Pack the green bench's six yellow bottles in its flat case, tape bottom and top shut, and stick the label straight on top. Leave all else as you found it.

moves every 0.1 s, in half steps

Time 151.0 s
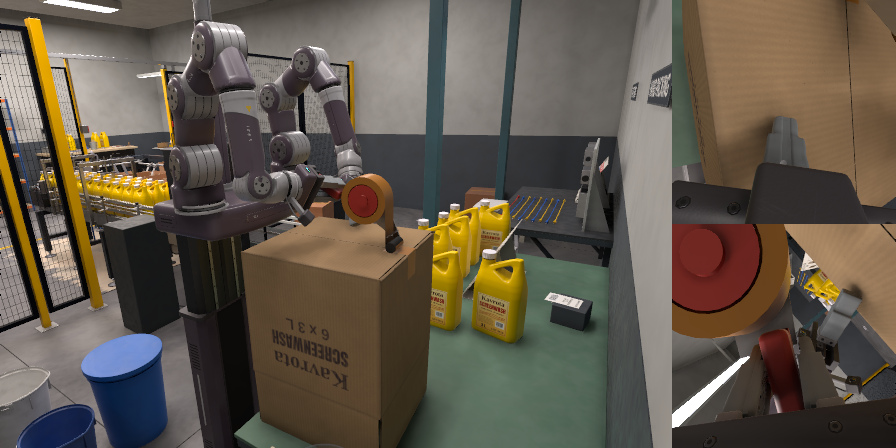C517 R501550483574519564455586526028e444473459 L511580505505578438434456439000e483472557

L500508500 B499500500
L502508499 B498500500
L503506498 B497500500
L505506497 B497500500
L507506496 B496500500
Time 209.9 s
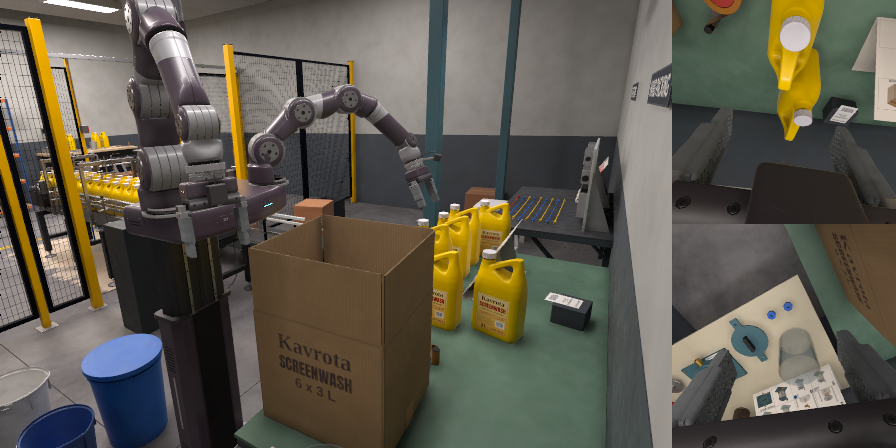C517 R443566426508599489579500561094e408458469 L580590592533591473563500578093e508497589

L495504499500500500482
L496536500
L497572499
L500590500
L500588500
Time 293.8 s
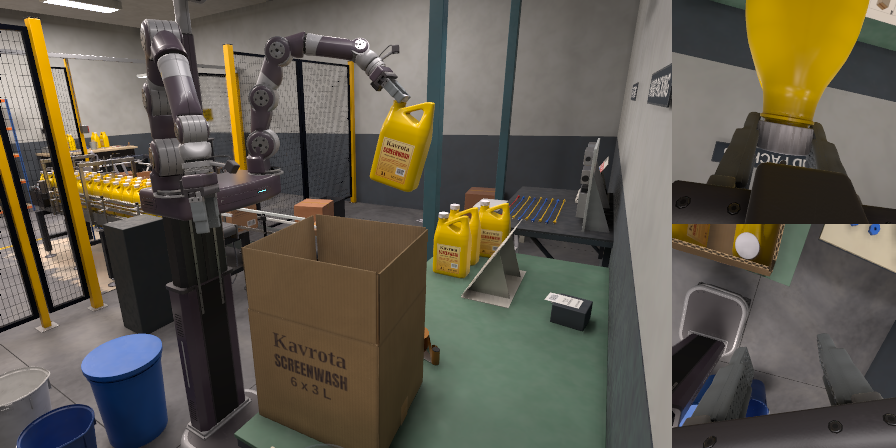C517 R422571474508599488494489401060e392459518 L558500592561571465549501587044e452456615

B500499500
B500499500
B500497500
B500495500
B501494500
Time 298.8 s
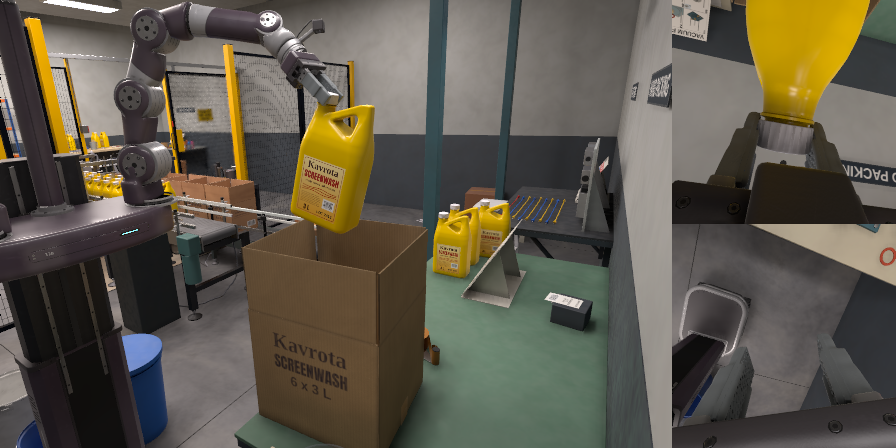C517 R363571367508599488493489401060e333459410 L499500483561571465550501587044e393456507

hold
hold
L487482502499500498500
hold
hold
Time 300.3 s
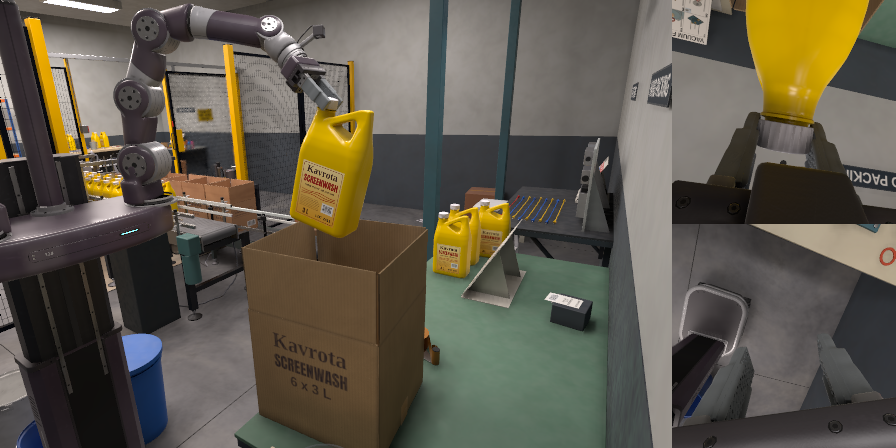C517 R363571367508599488493489401060e333459410 L499505485560572465550501587044e394456507

L480576521512500518500
L476592518515500526500
L475594512516500528500
L474590508515500526500
L475588505514500524500
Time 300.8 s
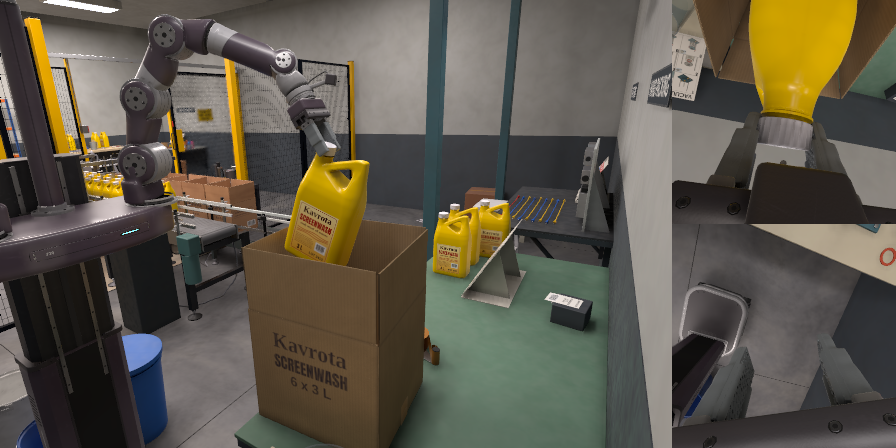C517 R363570367508599488493489401060e333459410 L496533489542588476550500587044e404460506

L476588507514500524500
L477590508514500524500
L478588510513500523500
L478584510513500520500
L477576508512500518500
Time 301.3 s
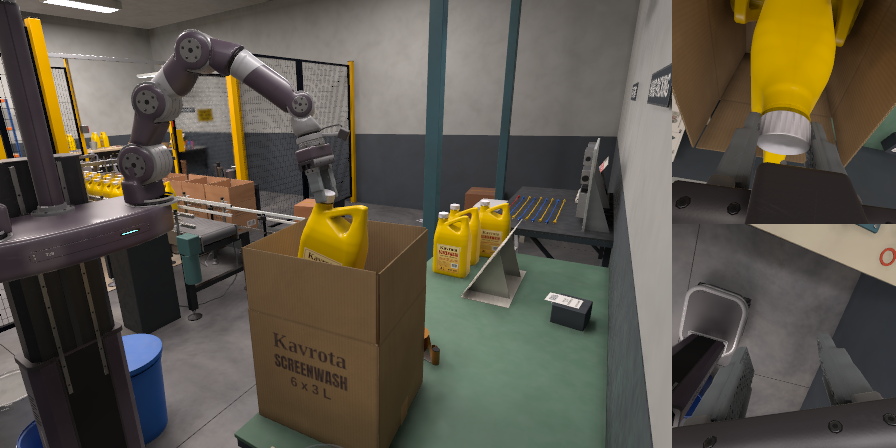C517 R363571367508599488493489401060e333459411 L493562491521597487550500587044e419469504

L479570505511500517500
L482568502508500516500
L484568501508500516500
L487568502509500513500
L489568502508500512500
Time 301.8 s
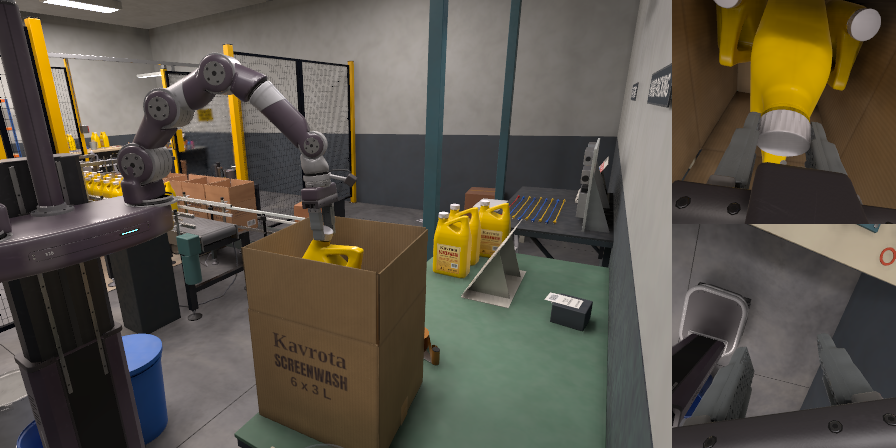C517 R363570367508599488493489401060e333459410 L490586492506600496550501587044e432483501

L488566503507500510500
L488560503504500507500
L483550504
L480540506
L480532506
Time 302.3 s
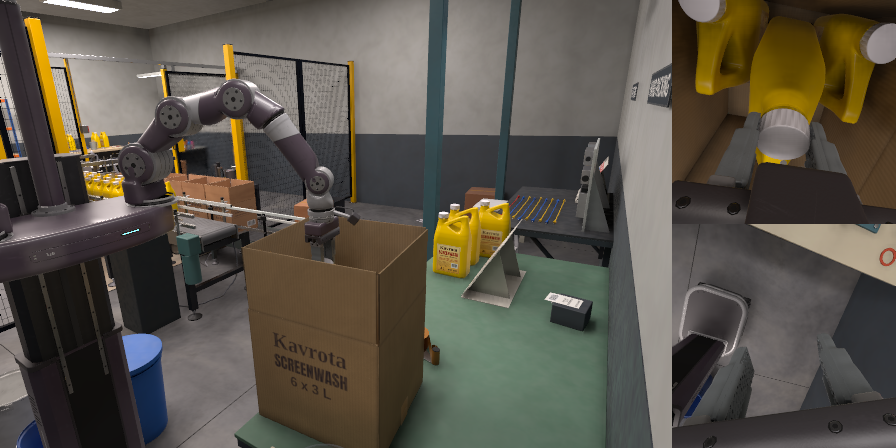C517 R363570367508599488493489401060e333459411 L488608493500600500550500587044e441497499

L483530504
L486528505
L486524505500500500500
L485518506501500502500
L478516507502500503500
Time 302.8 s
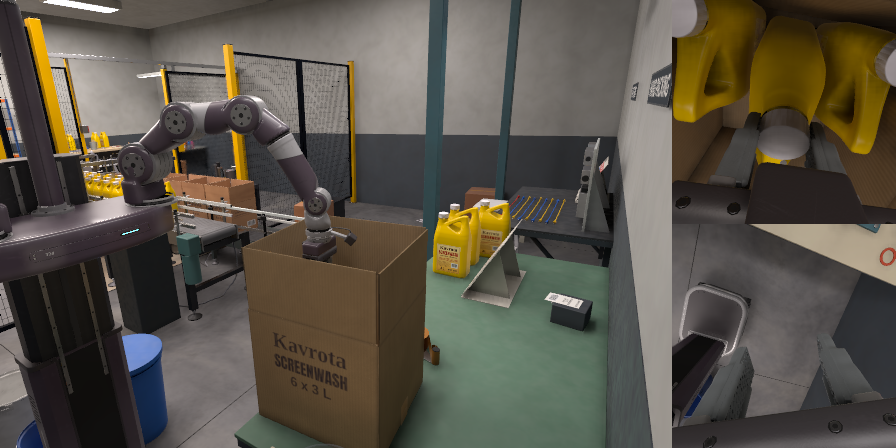C517 R363571367508599488493489401060e333459410 L486621494499600500550501587044e444505499

L466508514504500507500
L454500521508500512500
L446494527509500513500
L446492527509500513500
L445496525508500512500
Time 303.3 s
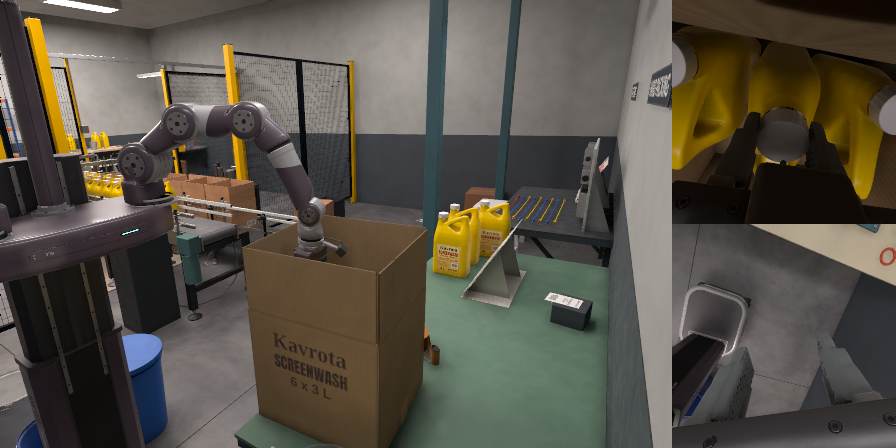C517 R363570367508599488493489401060e333459411 L476627500491599505549500587044e445508500

L449496525507502510500
L456496520
L464492515503500505500
L477486508
L483500504501502504515
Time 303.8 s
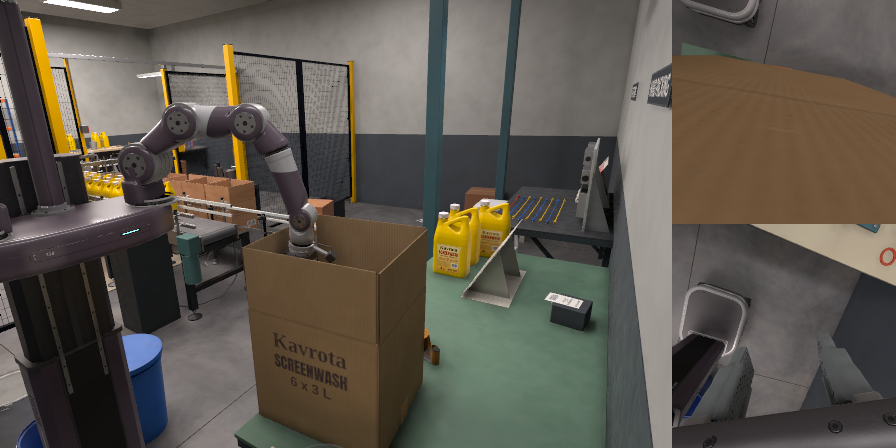C517 R363570367508599488493489401060e333459411 L468630504487599508549500587044e445509502

L487498502
L487498499502500503500
hold
hold
hold
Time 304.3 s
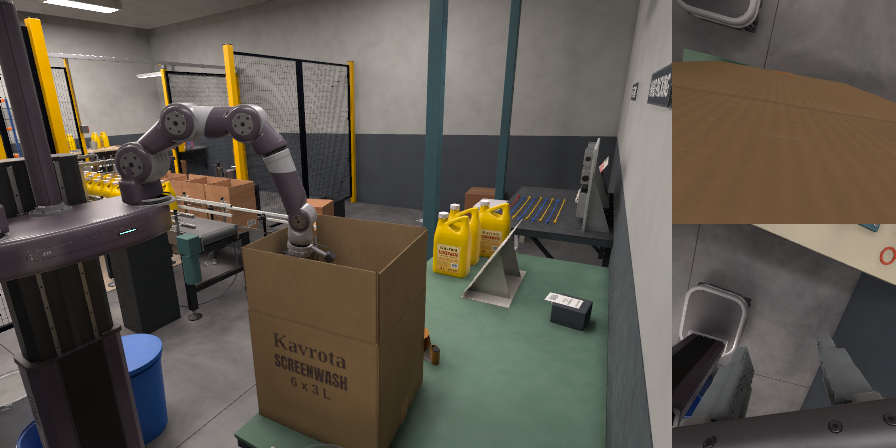C517 R362571367508599488493489401060e333459410 L467630504485598509550500587059e445510502

hold
hold
hold
hold
hold
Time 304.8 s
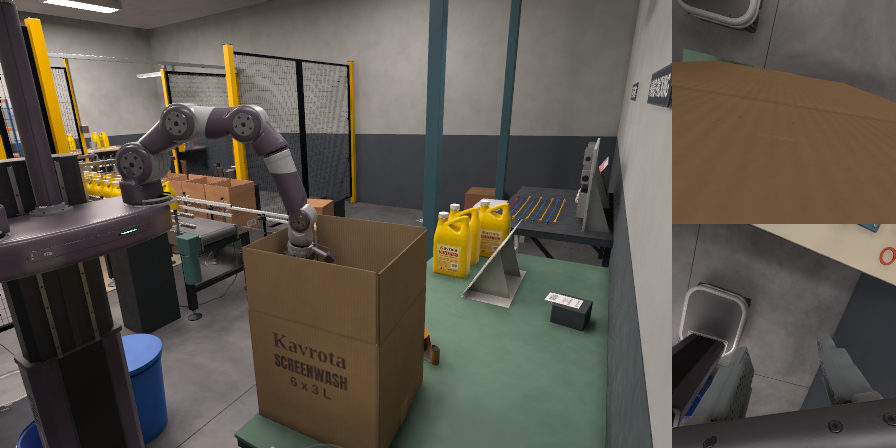C517 R362571367508599488493489401060e333459410 L467630504485598509550500587059e445510502

L507454496496500493500
L518412490494500487500
L526392485490500482500
L530394480488500479500
L533394480490500485500
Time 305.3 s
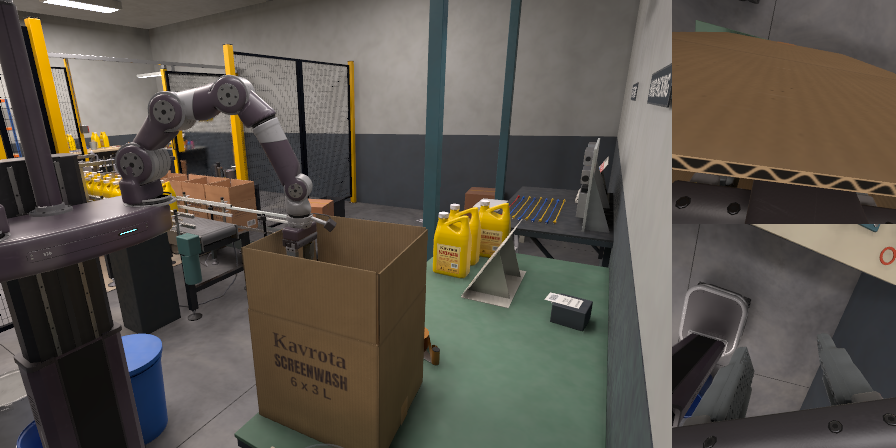C517 R362571367508599488493489401060e333459410 L473608501498600502550499587059e438494503

L533394480494500492500
L526394485
L518392488499502498500
L507390493497500495500
L502388499494500492516
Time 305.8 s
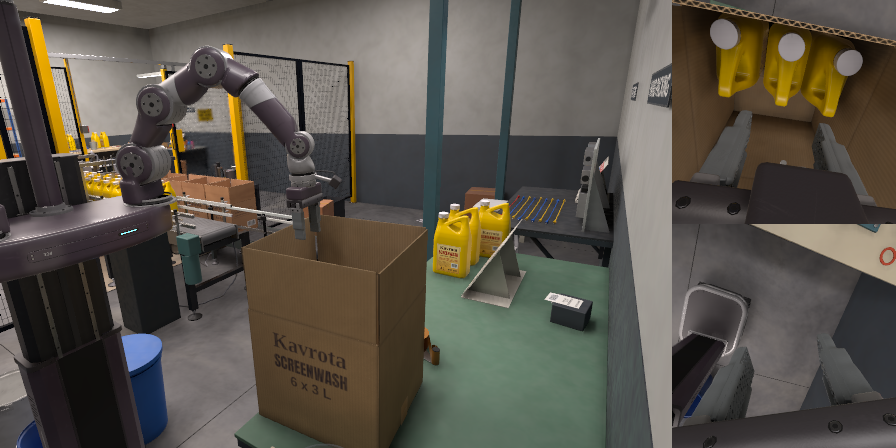C517 R363571367508599488493489401060e333459410 L479581498504600499550499587059e427478503

L499388506494504492500
L501398516494514492500
L513436547496542491500
L522474579500572490500
L524496600504586488500
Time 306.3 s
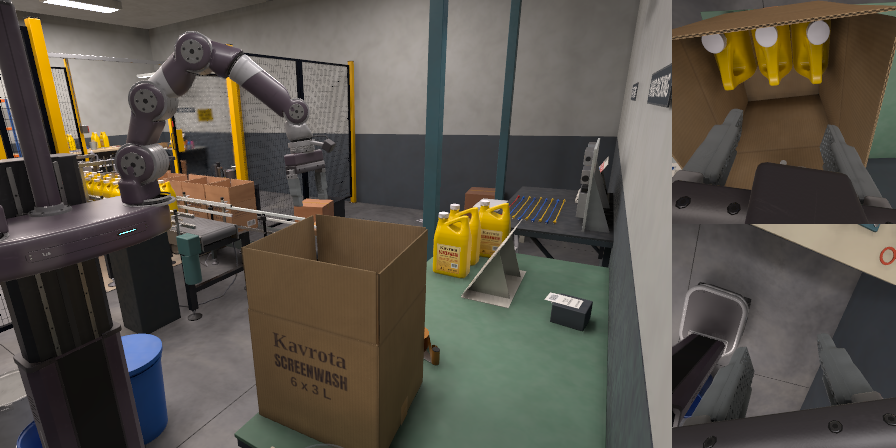C517 R362571367508599489493489401060e333459410 L482564509511599492578496563075e417469509

L521498606506590484500
L515498608508590483500
L508496608511588481500
L500496607514588478500
L495496607516586477500
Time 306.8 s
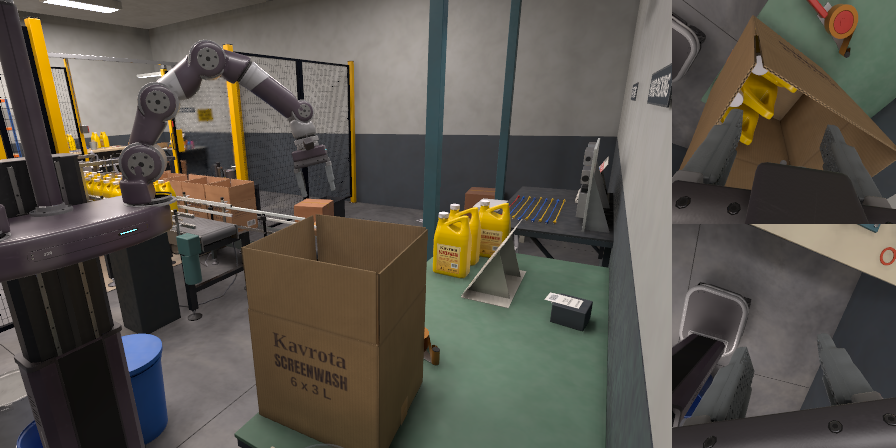C517 R362570367508599488493489401060e333459410 L485564537520597488597479487075e418471523

L491496608519584478500
L486498608521584478500
L481498607524584479500
L477502605526580478500
L476522593525570480500
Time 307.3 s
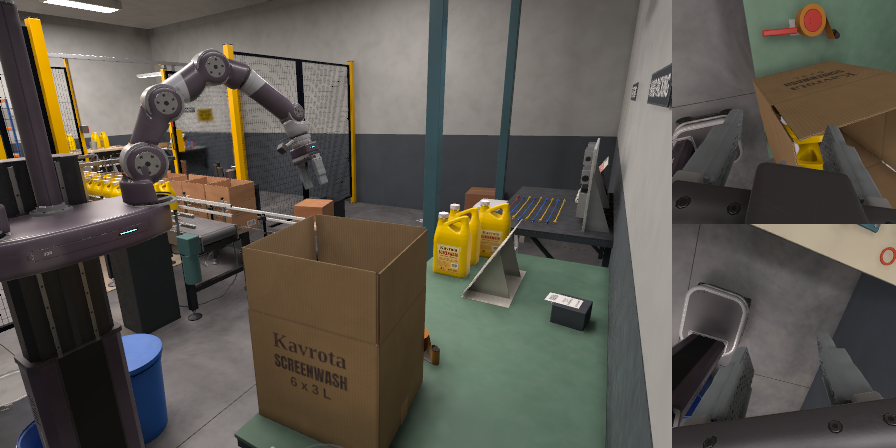C517 R362570367508599488493489401060e333459410 L482565565530594487556471422075e415474536

L476548579525560483500
L476572565522550485500
L478586553520542487500
L479592551519538489500
L478592549520536491500
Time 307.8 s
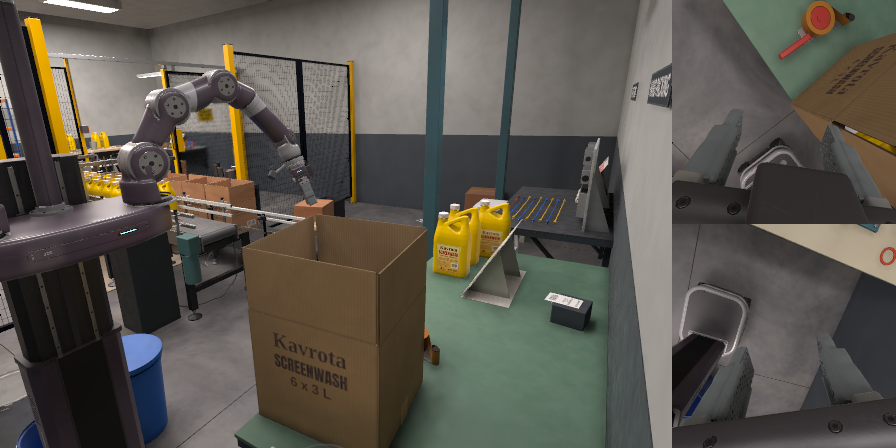C517 R362570367508599488493489401060e333459410 L476585581536593489515483403075e416486549

L475592548519536489500
L475592548519536489500
L474592547520536491500
L474586544520534491500
L482554527514522493500
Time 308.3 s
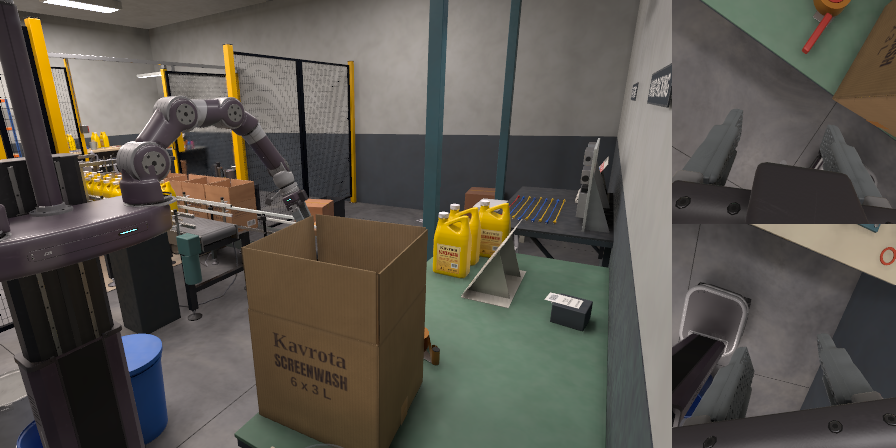C517 R362570368508599488493489401060e333459410 L470609593541591491482498402075e416504560

hold
hold
L498498494
hold
hold
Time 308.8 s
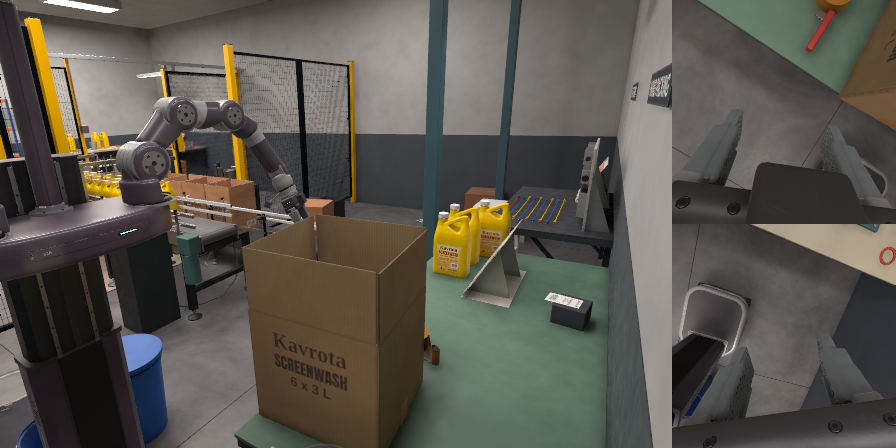C517 R362570367508599488493489401060e333459410 L470610593541591492481500402075e416506561

L500500500
L502500499
hold
hold
hold
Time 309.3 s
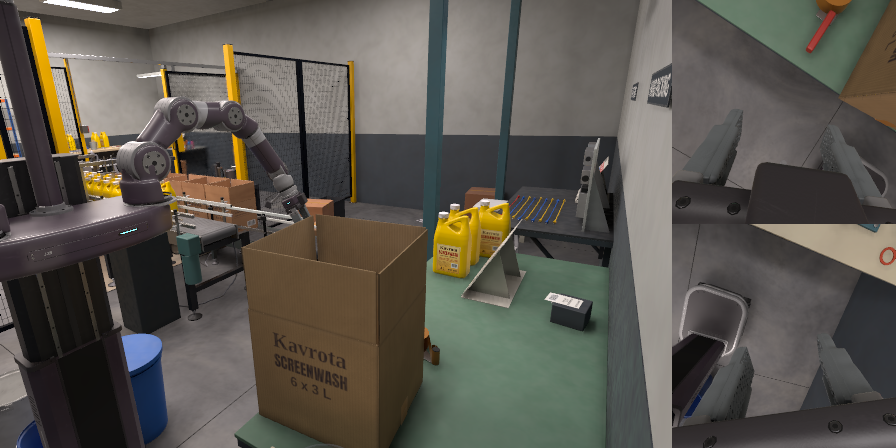C517 R362570367508599488493489401060e333459410 L470610594541591492481500402075e416506561

hold
B500501500
B499504499
B498509497
L498498501 B496514495
